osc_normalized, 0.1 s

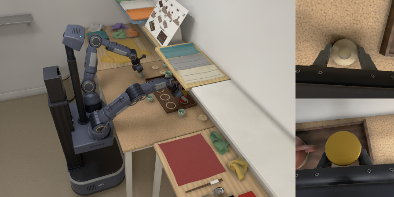R 703 -149 857, 64 -1 -77, 0 -100 1, 47. L 515 280 820, 34 4 -94, 14 -99 0, 59. Base. Camera -40 -1308 1993, 28 70 -65, 94 -34 3

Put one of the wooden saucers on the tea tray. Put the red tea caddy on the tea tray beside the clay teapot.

[0.024, 0.003, -0.020, 0.000, 0.000, 0.000, 0.23, 0.000, 0.000, 0.000, 0.000, 0.000, 0.000, 0.02, 0.000, 0.000, 0.000]
